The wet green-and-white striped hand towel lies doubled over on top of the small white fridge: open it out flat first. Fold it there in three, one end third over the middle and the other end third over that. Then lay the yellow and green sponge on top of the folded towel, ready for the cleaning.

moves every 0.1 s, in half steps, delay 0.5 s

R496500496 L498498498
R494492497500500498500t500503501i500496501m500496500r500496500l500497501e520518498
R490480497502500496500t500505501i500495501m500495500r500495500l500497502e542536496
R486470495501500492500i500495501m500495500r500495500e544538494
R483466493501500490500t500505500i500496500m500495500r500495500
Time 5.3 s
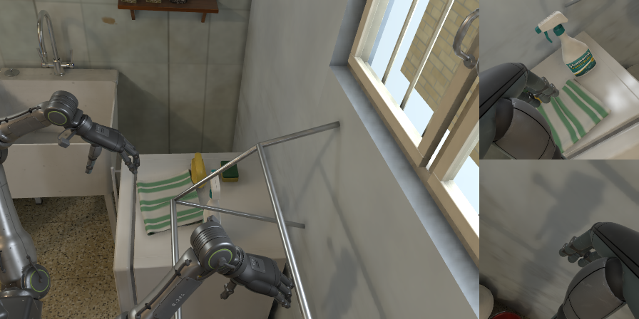C543 R531724380500600500599500514114t518487647i525624648m505625649r485625645l467623622e448722338 L425734485500600500401500486114t518513647i525376648m505376649r485375645l467377622e329727487

R481464494501500490500t500505500i500496500m500495500r500495500
R475450492503500488500m500495500r500495500l500498501
R469432491503500484500t500505500i500497500m500495500r500495500
R463418491504500478500t500505500i500497500m500495500r500495500
R459410491504500476500i500497500m500495500r500495500l500499501
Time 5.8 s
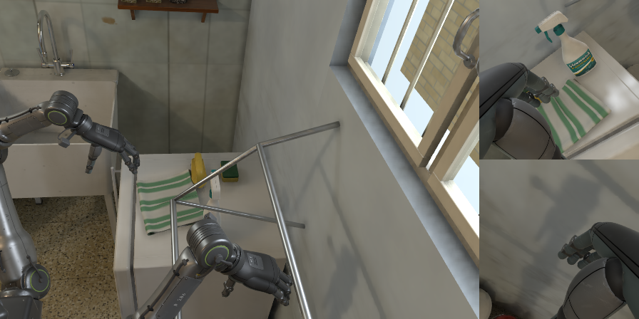C543 R530721380503600500599497514109t518492648i525619650m505620649r485620645l467620624e453725338 L425734485500600500401500486114t518513647i525376648m505376649r485375645l467377622e329727487

R459408491504500474500t500504500i500497500m500495500r500495500
R461406489504500476500t500504500i500497500m500495500r500495500l500498501
R469424491502500480500t500504500i500497500m500495500r500495500l500496502
R479454494t500504500i500497500m500495500r500495500l500495502
Rt500504500i500497500m500495500r500495500
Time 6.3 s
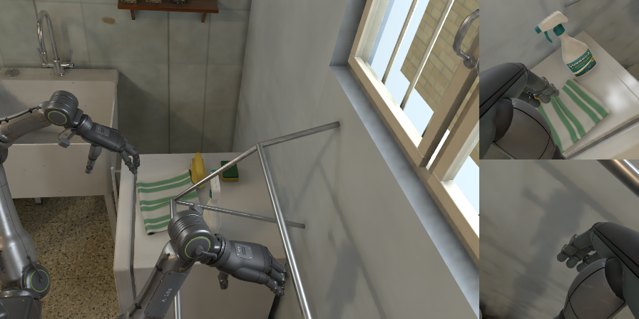C543 R525709380514599502598486514094t518500648i525613650m505612649r485612645l467618625e452724336 L425734485500600500401500486114t518513647i525376648m505376649r485375645l467377622e329727487

R498496496t500504500i500497500m500495500r500495500l500497501
Rt500504500i500497500m500495500r500495500l500497501
Rt500504500i500497500m500495500r500495500l500494502
Rt500504500i500497500m500495500r500495500l500491502
Rt500504500i500497500m500495500r500495500l500492501
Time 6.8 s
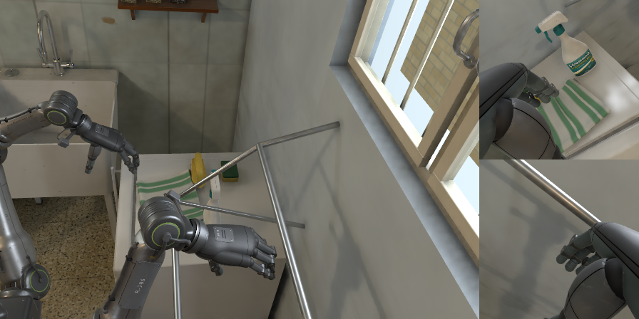C543 R520694379527596504595473514082t518506648i525608650m505604649r485604645l467612628e444717336 L424734485500600500401500486114t518513647i525376648m505376649r485375645l467377622e329727487

Rt500504500i500497500m500495500r500495500
Rt500504500i500497500m500495500r500495500l500496500
Rt500504500i500496500m500495500r500495500l500496500
Rt500504500i500496500m500495500r500495500l500496500
Rt500504500i500496500m500495500r500495500l500496500
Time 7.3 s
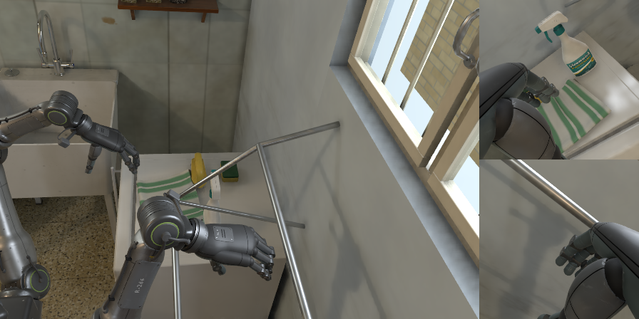C543 R520694379528596503595472514071t518512648i525604650m505596649r485596645l467603630e444717336 L425734485500600500401500486114t518513647i525376648m505376649r485375645l467377622e329727487

Rt500504500i500496500m500495500r500495500l500496500
Rt500504500i500495500m500495500r500495500l500496500
Rt500504500i500495500m500495500r500495500l500496500
Rt500504500i500495500m500495500r500495500l500496500
Rt500505500i500494500m500495500r500495500l500496500
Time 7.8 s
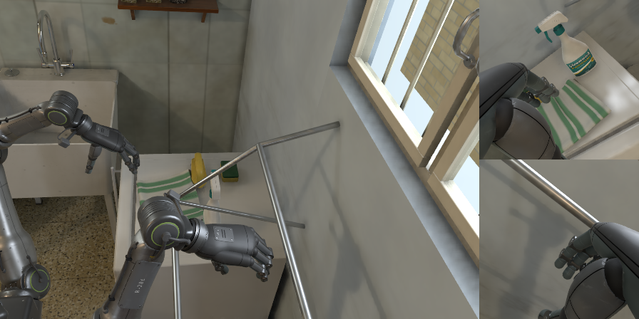C543 R520694379527596503595472514058t518517648i525598650m505589649r485589645l467596630e444717336 L425734485500600500401500486114t518513647i525376648m505376649r485375645l467377622e329727487

Rt500505500i500494500m500495500r500495500l500495500
Rt500505500i500494500m500495500r500495500l500495500
Rt500505500i500494500m500495500r500495500l500495500
Rt500505500i500494500m500495500r500495500l501495500
Rt500505500i500493500m500495500r500495500l501495500
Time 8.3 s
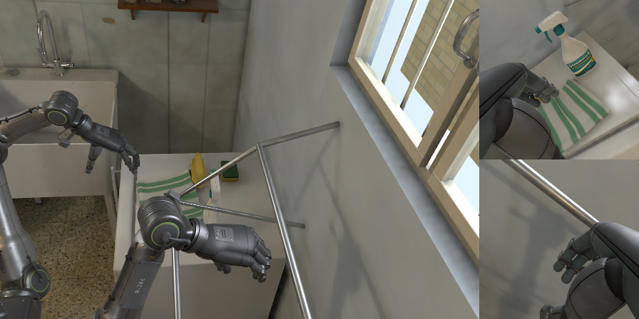C543 R520694379527596503595472514045t518523648i525591650m505581649r485581645l467590630e444717336 L425734485500600500401500486114t518513647i525376648m505376649r485375645l467377622e329727487

Rt500505500i500493500m500495500r500495500l500495500
Rt499505500i500493500m500495500r500495500l500495500
Rt499505500i500493500m500495500r500495500l500495500
Rt500505500i500493500m500495500r500495500l500494500
Rt500506500i500493500m500495500r500495500l500494500
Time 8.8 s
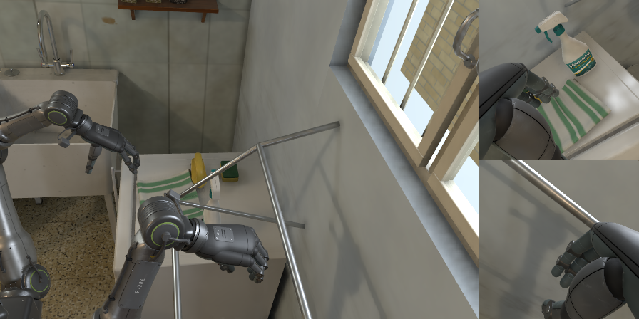C543 R520694379527596503595472514029t518531648i525581650m505573649r485573645l467582630e444717336 L425734485500600500401500486114t518513647i525376648m505376649r485375645l467377622e329727487

Rt500506500i500493500m500495500r500495500l500494500
Rt500506500i500493500l500494500
R498496496t500506500i500493500l500494500e500498500 L498494496
R498490496t500506500l500494500e500492500 L498488496e502490502
R498480496t500506500e500482500 L498478496e502480502
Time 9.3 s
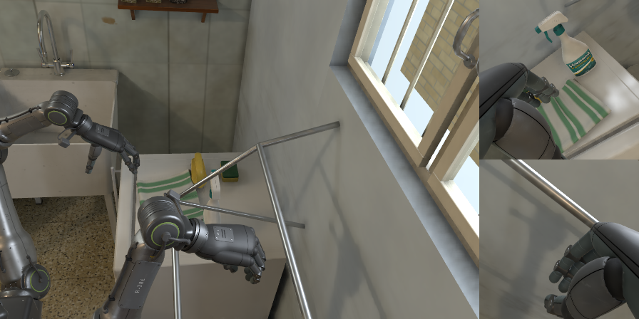C543 R520694379527596503595472514012t518538648i525571650m505565649r485565645l467574630e444717336 L425734485500600500401500486114t518513647i525376648m505376649r485375645l467377622e329727487

R498468496t500503499i500497499m500499500e500470500 L498466498e502470502
R498458496t501509497i500494498m500497499e500458502 L498456498e502458504
R498446496t501512495i500493497m500496498e492444501 L498446498e502450502
R498438496t503528488i499485493m500493496e468422503 L498438496e504440498
R496428496t503528487i498484492e450408502 L498428496e503432492
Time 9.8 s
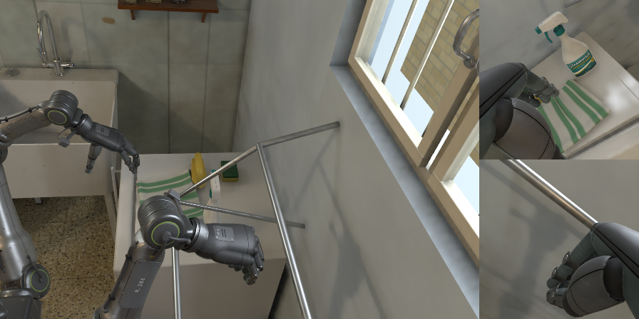C543 R520693379527596503595472514000t518547648i525562650m505561649r485561645l467565630e444716336 L425733485500600500401500486114t518513647i525376648m505376649r485375645l467377622e329727487

R496428496i498484493e458414502 L498428496e503432492
R496430496e478426502 L498430498e504434496
R498434498e494436501 L500434498e504438500
R502438498m501494497e500440502 L502438498e502440502
R498438498t504523489e502442502 L500438498e502440504
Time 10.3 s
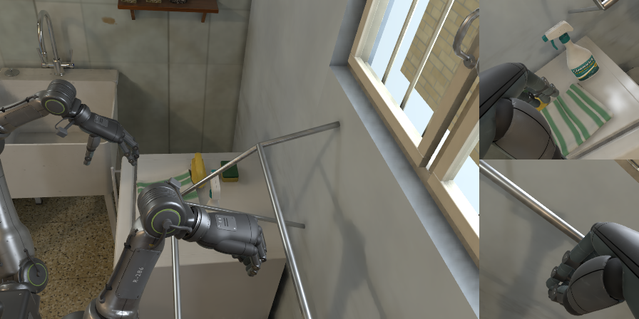C543 R521684379527596503595473514000t518552647i526561649m505559648r485561645l467563630e443707336 L425724485500600500401500486114t518513647i525376648m505376649r485375645l467377622e329718487

R496434496e500440500 L498434496e502440500
R496432496e500440500 L496434496e502438500
R498434496e500440500 L498434496e502438500
R498438496e502442502 L498438498e502442504
R498440496500500502500e502442502 L498438498e502442504
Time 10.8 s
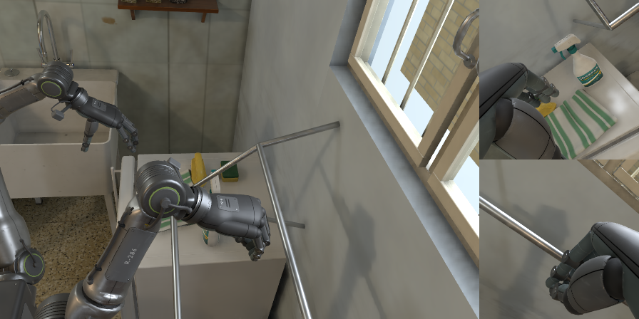C543 R520671379528596504595472514000t517554646i527561650m505559648r485561645l467563630e438691336 L425711485500600500401500486114t518513647i525376648m505376649r485375645l467377622e329705485

R498440498e502442502 L498438498e502442504
R498438498e502442502 L498438496e502440502
R498434496e500440500 L498434496e502438500
R498434496e500440500 L498434496e502438500
R498436496e500440502 L498436498e502438502
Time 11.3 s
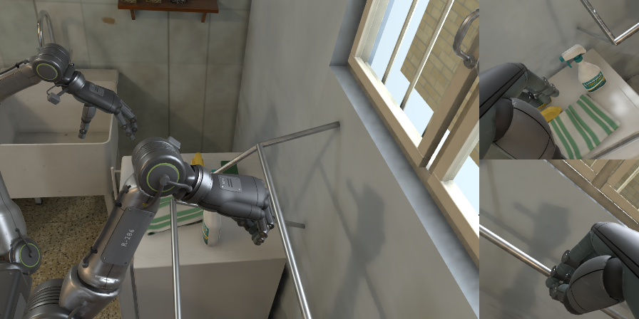C543 R520658379528596504595472514000t518554646i527561650m505559648r485561645l467563630e438679336 L425698485500600500401500486114t518513647i525376648m505376649r485375645l467377622e329692485

R498436496e500440502 L498436498e502438502
R498436496e500440502 L498436498e502438502
R498436496e500440502 L498436496e502438500
R496436496e500440502 L498434496e502438500
R496436496e502442502 L498436496e502440502
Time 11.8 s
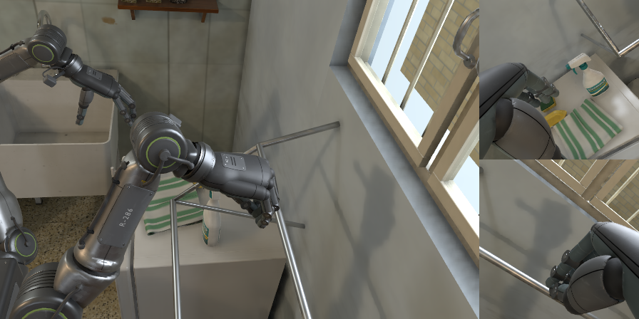C543 R520646379528596504595472514000t518554646i527561650m505559648r485561645l467563630e438666336 L425685485500600500401500486114t518513647i525376648m505376649r485375645l467377622e329680485

R496438496e502442502 L498436496e502440502
R498440496e504444502 L498438496e502442504
R498444496e520454502 L498442498e503444508
R498452496e554480501 L498450498e501452514
R498462496e550488502 L498460498e501462512
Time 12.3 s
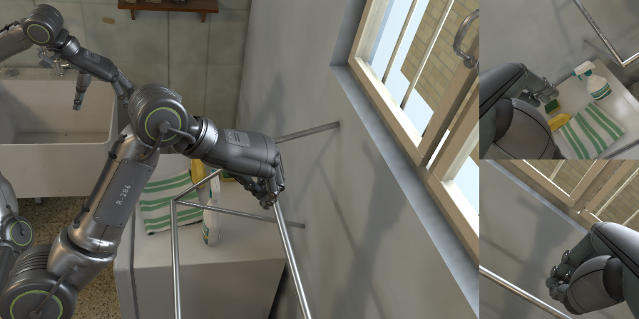C543 R520633379528596504595472514000t518554646i527561650m505559648r485561645l467563630e437654336 L425673485500600500401500486114t518513647i525376648m505376649r485375645l467377622e329667485

R498474496e532492501 L500472496e503474508
hold
R494492495 L496490496
hold
hold
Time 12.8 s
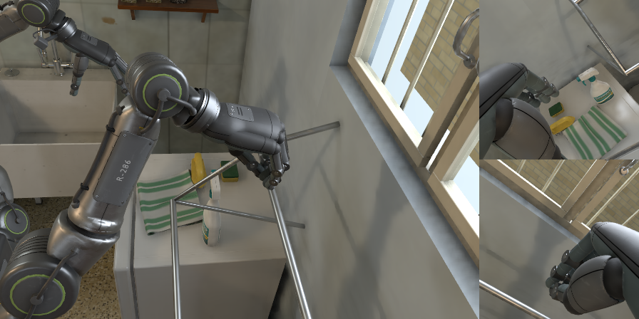C543 R520621379528596504595472514000t518554646i527561650m505559648r485561645l467563630e440643336 L425662485500600500401500486114t518513647i525376648m505376649r485375645l467377622e329656486

hold
hold
hold
R496498494e504502502 L498494496
R496490494e502494502 L496488496e502492502
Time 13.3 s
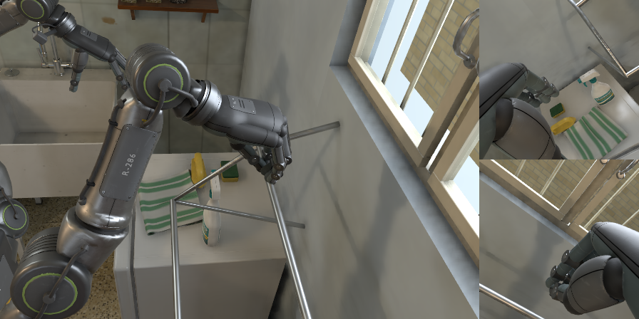C543 R520619379527596504595472514000t518554646i527561650m505559648r485561645l467563630e444642336 L425659485500600500401500486114t518513647i525376648m505376649r485375645l467377622e329652487

R496480496e502484502 L496476496e502480502
R498466496e498468502 L498464496e502466502
R496452496e494452503 L498450496e504454502
R496440496e466424503 L498438496e504442496
R496428494e446406503 L498426496e505432490
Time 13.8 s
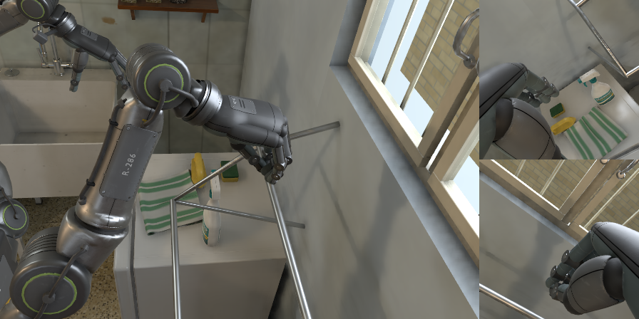C543 R520619379527596504595473514000t518554646i527561650m505559648r485561645l467563630e444642335 L425659485500600500401500486114t518513647i525376648m505376649r485375645l467377622e329652487

R494426495e454410502 L496426496e505430490
R494430495e476424502 L496430496e504436496
R496434496e494436503 L498436496e504438500
R502438498e500440502 L500438498e504440504
R502438498e502442502 L502438498e504440504
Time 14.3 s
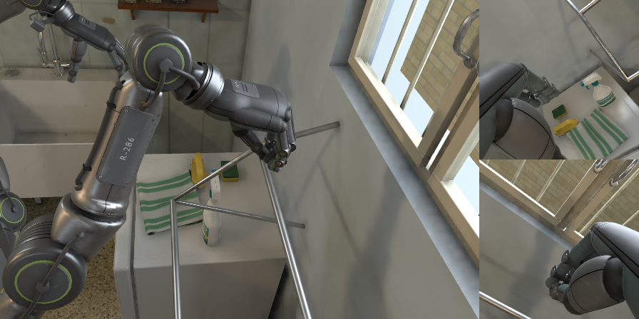C543 R521611379527596504595473514000t518554646i527561650m505559648r485561645l467563630e443635336 L425651485500600500401500486114t518513647i525376648m505376649r485375645l467377622e329645487

R498436496e500440502 L498436498e502438502
R496436494e500440502 L496436496e502440502
R494436495e502442502 L496436496e502440502
R496436494e502442502 L496436496e502440502
R498438496e502442502 L498436496e504440502
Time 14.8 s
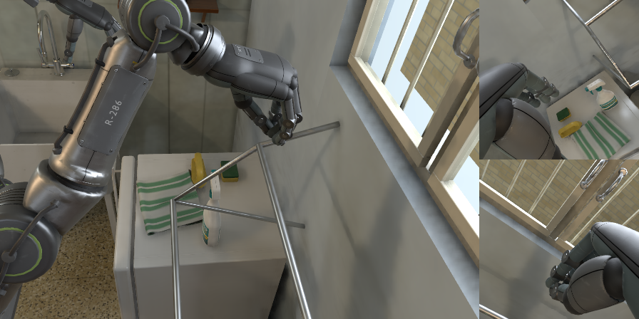C543 R520598379528596504595472514000t518554646i527561650m505559648r485561645l467563630e438618336 L425638485500600500401500486114t518513647i525376648m505376649r485375645l467377622e329632485

R498438496e500442502 L500436496e504438500
R498438496e502442502 L498438496e504440502
R496438496e502442502 L498436496e502440502
R496442494e512448503 L496440496e503444506
R496450494e552476502 L496448496e503450512
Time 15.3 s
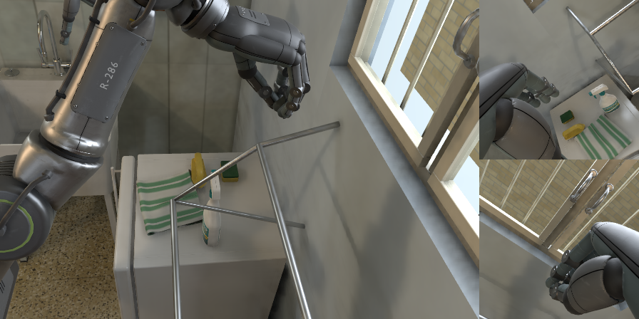C543 R520585379528596504595472514000t518554646i527561650m505559648r485561645l467563630e438606336 L425625485500600500401500486114t518513647i525376648m505376649r485375645l467377622e329619485

R497462494e552490502 L498462496e503462512
Re538500501 L500476496
R500494496
hold
R490496495 L494494497
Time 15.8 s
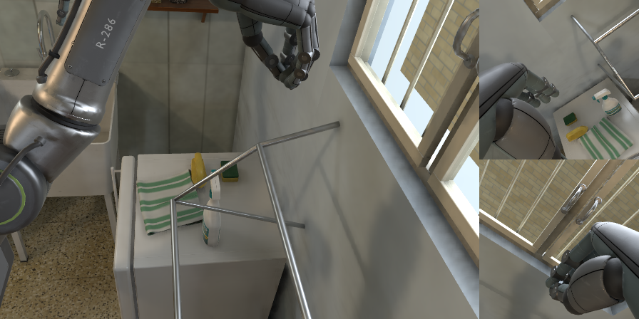C543 R520573379528596504595472514000t518554646i527561650m505559648r485561645l467563630e438593336 L425613485500600500401500486114t518513647i525376648m505376649r485375645l467377622e329607486

hold
hold
hold
L511510515504502502500
L521526534506504503500
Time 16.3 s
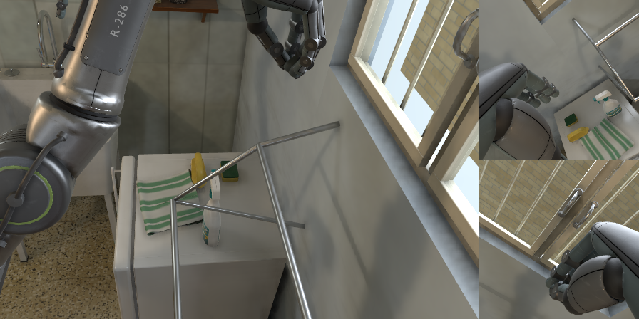C543 R521570379527596504595473514000t518554646i527561650m505559648r485561645l467563630e445592335 L425610485500600500401500486114t518513647i525376648m505376649r485375645l467377622e329602487

L533546561509506507500
L541562581511508511500
L546574592513508513500
L546580594515510513500
L544586593513510513500
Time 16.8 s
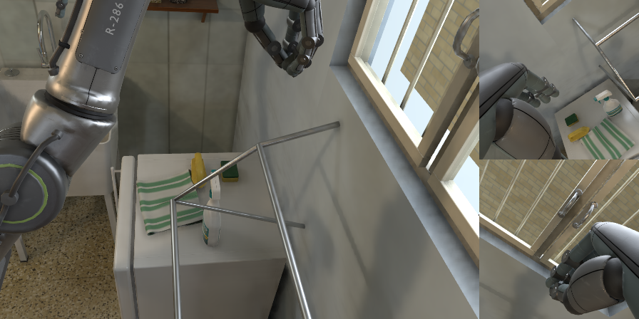C543 R520569379527596504595472514000t518554646i527561650m505559648r485561645l467563630e444592335 L425610486500600501401500486114t518513647i525376648m505376649r485375645l467377622e329602487

L541590587513512513500
L537594585513512513500
L535598581513514511500
L533602580511514511500
L531606576509516511500
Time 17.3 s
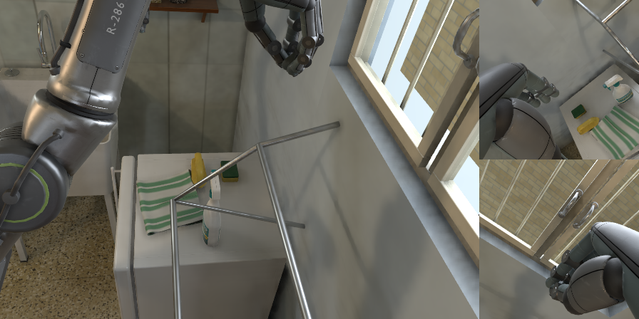C543 R521569379527596504595472514000t518554646i527561650m505559648r485561645l467563630e444592335 L434624504492599508401493491114t518513647i525376648m505376649r485375645l467377622e337608497

L528608572507516511500
L526610566507518511500
L523612558505518510500
L521614552503520510500
L518614545501520508500
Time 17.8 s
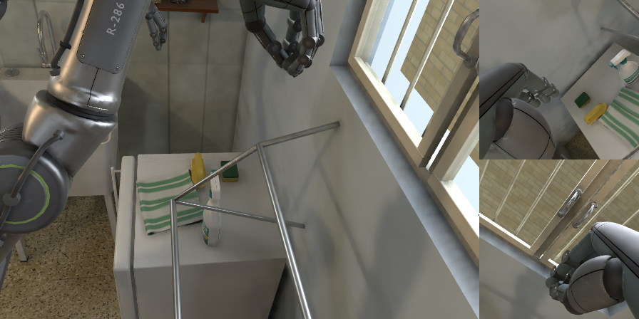C543 R521569379527596504595472514000t518554646i527561650m505559648r485561645l467563630e444592335 L442643521485597516401485500114t518513647i525376648m505376649r485375645l467377622e347619509

L517614539499520506500
L516608529496520504500
L514602519496520502500
L513596511494520501500
L514594503494522499500
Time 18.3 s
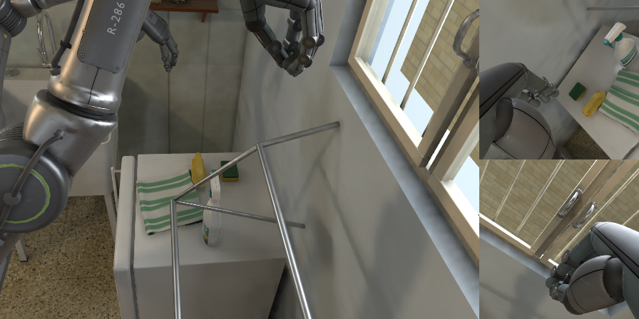C543 R521569379527596504595472514000t518554646i527561650m505559648r485561645l467563630e444592335 L448666535479596521403477511114t518513647i525376648m505376649r485375645l467377622e354630517

L516592497492522497500
L517594492492522497500
L519592486490522495500
L521592484488522495500
L522592478488522495500
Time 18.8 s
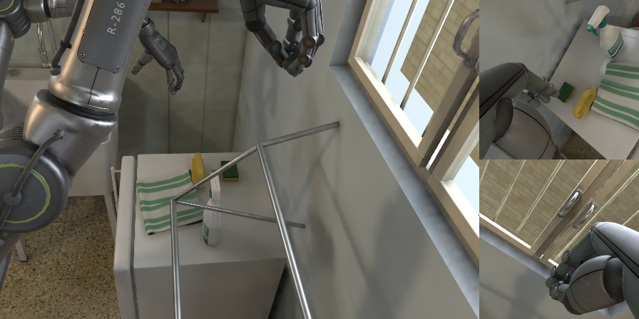C543 R521569379527596504595472514000t518554646i527561650m505559648r485561645l467563630e444592335 L452688540479595521407473526114t518513647i525376648m505375649r485375645l467377622e358630517

L516578479490518495500
L508550481494512495500
hold
hold
hold
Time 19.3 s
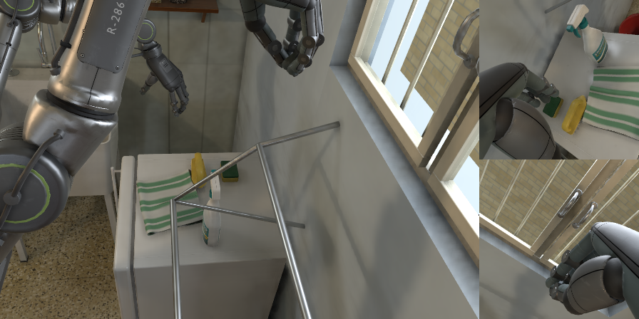C543 R521569379527596504595472514000t518554646i527561650m505559648r485561645l467563630e444592335 L456707539483597517412477542114t518513647i525376648m505375649r485375645l467377622e368624513

hold
hold
L498496496
hold
L496496496
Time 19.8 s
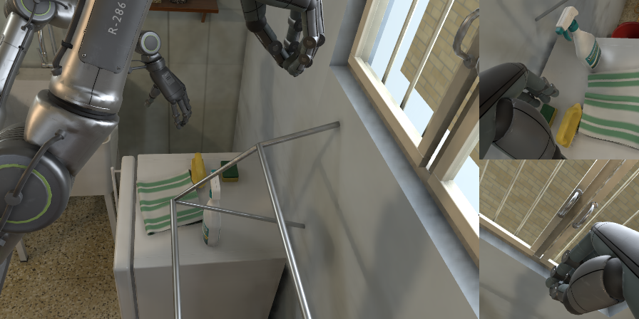C543 R521569379527596504595473514000t518554646i527561650m505559648r485561645l467563630e444592335 L458716537486598514415481549114t518513647i525376648m505375649r485375645l467377622e377622511

L494496497
L490496497
L486496499
L482498500498502498500
L478500502
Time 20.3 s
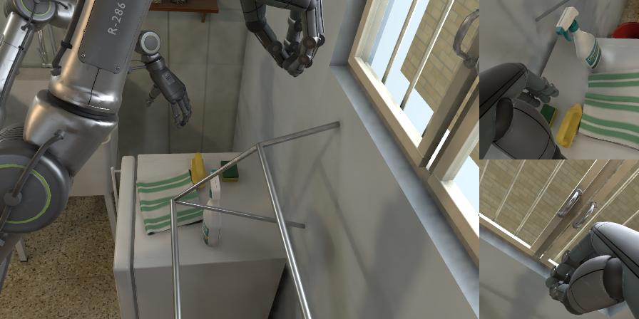C543 R521569379527596504595473514000t518554646i527561650m505559648r485561645l467563630e444592335 L459716537486598514415481549114t518513647i525376648m505375649r485375645l467377622e377622511

L474502504496502498500
L468504505496502498500
L464506505496504498500
L462508505496504496500
L462514505494504497500
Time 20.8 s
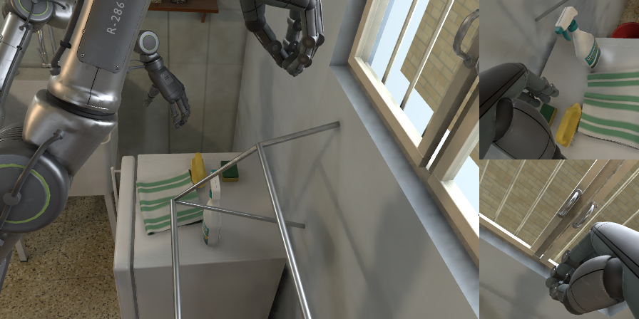C543 R520569379527596504595473514000t518554646i527561650m505559648r485561645l467563630e444592335 L457716537487598514415482549114t518513647i525376648m505375649r485375645l467377622e375623512

L460518503494504497500
L462524501494506497500
L462528499494508497500
L464534497494508497500e462568525
L467538495494508497500e462578527
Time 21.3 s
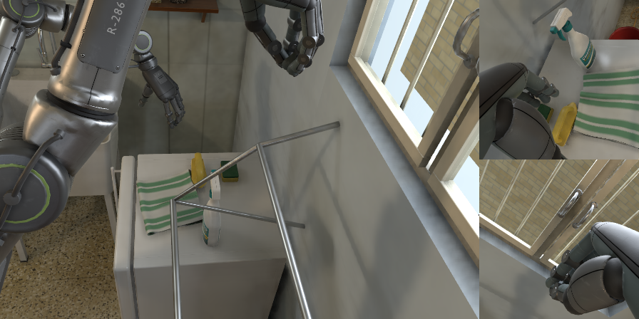C543 R521569379527596504595473514000t518554646i527561650m505559648r485561645l467563630e444592335 L452718539489599511416485552114t518513647i525376648m505375649r485375645l467377622e368629516

L471544490494508497500e464588527
L477548486494508497500e464598525
L483550483496508496500
L490552479496508496500
L498554476496510496500
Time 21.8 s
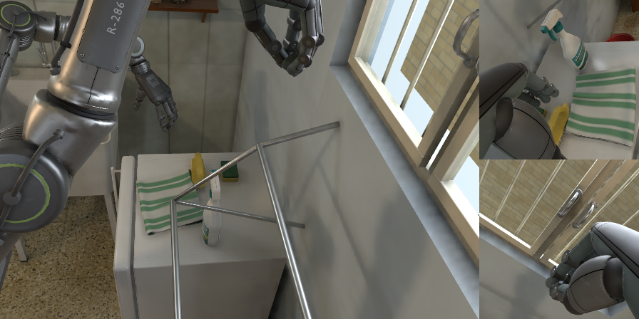C543 R520569379527596504595473514000t518554646i527561650m505559648r485561645l467563630e444592335 L446724540492599507418489556114t518513647i525376648m505375649r485375645l467377622e358642523

L506556473496510496500
L512556471496510496500
L517554468498508496500
L523552466498508496500
L527548466498508496500
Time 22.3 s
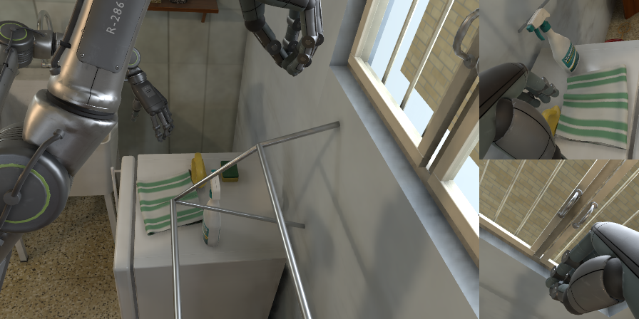C543 R520569379527596504595473514000t518554646i527561650m505559648r485561645l467563630e444592335 L444735538494600503421493561114t518513647i525376648m505375649r485375645l467377622e352659527

L531544465498508496500
L531540463500508496500
L533536465500508496500
L531530465
L529526467500506496500
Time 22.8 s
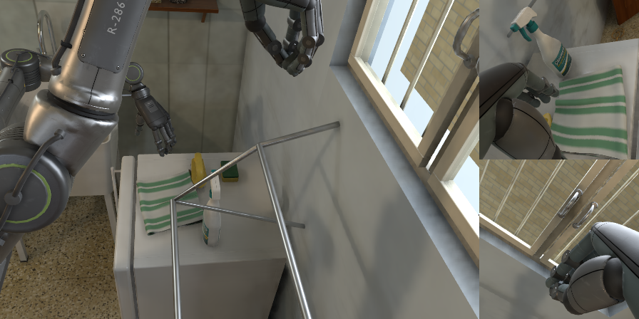C543 R520569379527596504595473514000t518554646i527561650m505559648r485561645l467563630e445592335 L447747533496600501425497566114t518513647i525376648m505375649r485375645l467377622e352681529

L526520472
L522516474500504498500
L518512478500504498500
L513508483
L507504489
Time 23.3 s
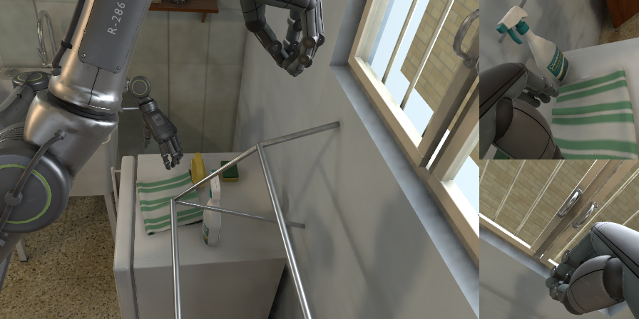C543 R521569379527596504595473514000t518554646i527561650m505559648r485561645l467563630e445592335 L454755526498600500428499570114t518513647i525376648m505375649r485375645l467377622e357698528

hold
L500498496
hold
hold
hold
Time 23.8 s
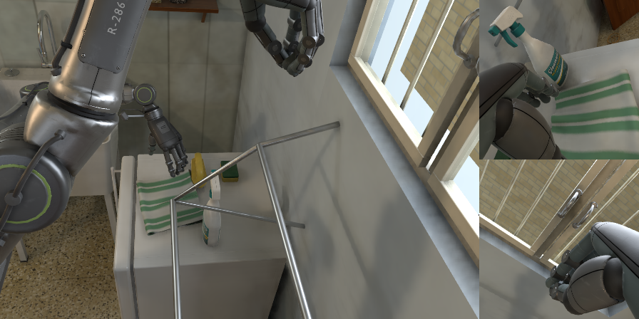C543 R521569379527596504595473514000t518554646i527561650m505559648r485561645l467563630e444592335 L459758522500600500430500572114t518513647i525376648m505375649r485375645l467377622e361707527

hold
L496496496
L496494494
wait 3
L498496498
hold
L498500498
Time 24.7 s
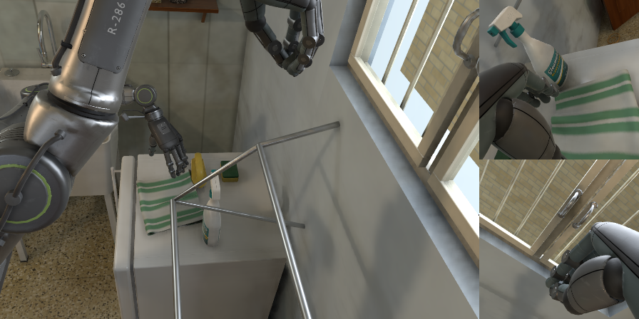C543 R521569379527596504595473514000t518554646i527561650m505559648r485561645l467563630e444592335 L459759522500600500430500572114t518513647i525376648m505375649r485375645l467377622e362708526

L505526490500504500500
L512556479500508500500
L520582470500512500500
L523594468500514500500
L523598466502514500500
L523598464502514500500
L519590466502512500500
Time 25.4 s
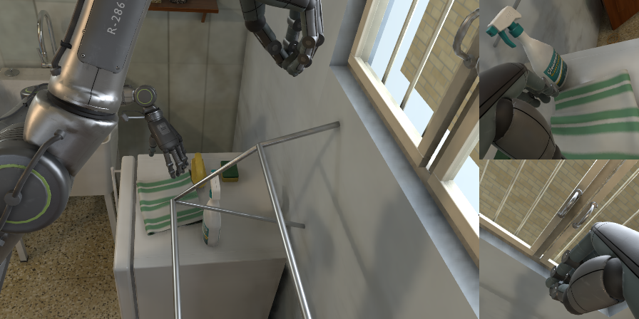C543 R520569379527596504595473514000t518554646i527561650m505559648r485561645l467563630e444592335 L459760521500600500431500572114t518513647i525376648m505375649r485375645l467377622e362708526

L516578473500510500500
L510562481
L505548488
L499536494
L498528496
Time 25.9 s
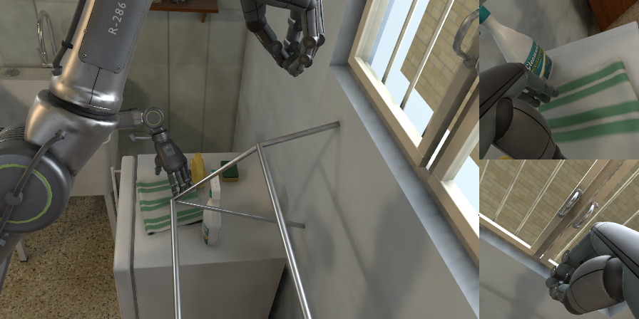C543 R521569379527596504595473514000t518554646i527561650m505559648r485561645l467563630e444592335 L464780515500600500438500578114t518513647i525376648m505375649r485375645l467377622e369727519

L491520493502490498500
L485512487502476498500
L478504482502466500500
L474500480500460500500
L474500478500458500500
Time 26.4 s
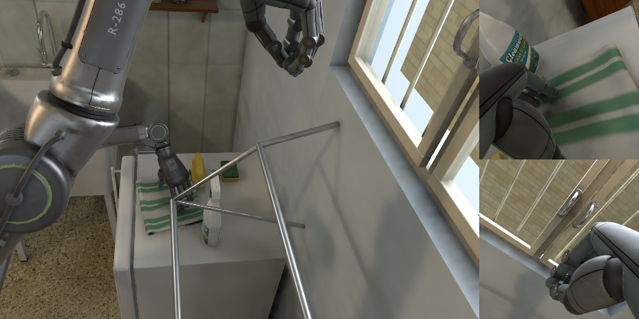C543 R521569379527596504595473514000t518554646i527561650m505559648r485561645l467563630e444592335 L466791512499600500441500581114t518513647i525376648m505375649r485375645l467377622e374738513

L474500480500458500500
L478500482500458500500
L481500484500458500500m500502501
L483498487500458500500
L485498491500458500500t501500500m500503501
